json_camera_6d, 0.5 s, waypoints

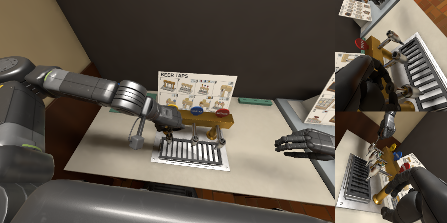R 413 139 396, -36 41 84, -82 -57 -7, 26, tips 15 26 124, 24 67 126, 7 68 126, -10 40 66, -21 39 60. L 8 74 442, -2 49 87, -100 3 -5, 10, tips 17 -28 107, 18 -63 108, 6 -44 68, -10 -42 60, -22 -40 54. Base. Head 7 52. Camera 623, 0 -60 -80
{"right": {"position": [0.413, 0.139, 0.396], "rotation": [-0.452, 0.712, -0.538, -0.817, -0.572, -0.071], "gripper": 0.026, "thumb": [0.015, 0.026, 0.124], "index": [0.024, 0.067, 0.126], "middle": [0.007, 0.068, 0.126], "ring": [-0.010, 0.040, 0.066], "little": [-0.021, 0.039, 0.060]}, "left": {"position": [0.008, 0.074, 0.442], "rotation": [0.051, 0.873, -0.485, -0.998, 0.033, -0.045], "gripper": 0.010, "thumb": [0.017, -0.028, 0.107], "index": [0.018, -0.063, 0.108], "middle": [0.006, -0.044, 0.068], "ring": [-0.010, -0.042, 0.060], "little": [-0.022, -0.040, 0.054]}, "base": [0.000, 0.000, 0.000], "head": [0.119, 0.902]}

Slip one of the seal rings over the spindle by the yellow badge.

{"right": {"position": [0.413, 0.138, 0.396], "rotation": [-0.452, 0.712, -0.538, -0.817, -0.572, -0.070], "gripper": 0.026, "thumb": [0.015, 0.025, 0.124], "index": [0.024, 0.066, 0.126], "middle": [0.007, 0.068, 0.126], "ring": [-0.010, 0.040, 0.066], "little": [-0.021, 0.039, 0.060]}, "left": {"position": [0.008, 0.080, 0.450], "rotation": [0.051, 0.873, -0.484, -0.998, 0.034, -0.044], "gripper": 0.008, "thumb": [0.017, -0.029, 0.106], "index": [0.018, -0.060, 0.107], "middle": [0.006, -0.044, 0.067], "ring": [-0.010, -0.042, 0.059], "little": [-0.022, -0.040, 0.055]}, "base": [0.000, 0.000, 0.000], "head": [0.116, 0.902]}
